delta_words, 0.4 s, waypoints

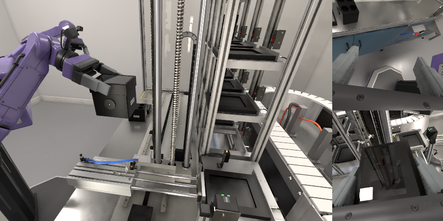R -152 167 456, 90 40 -13, -14 0 -99, 89. L -497 198 974, 45 67 -59, -61 -26 -75, 94. Camera 560, 1 49 87, 100 -2 0

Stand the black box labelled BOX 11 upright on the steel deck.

R right 21 down 57 away 155 tipaway 0 close 10 L right 0
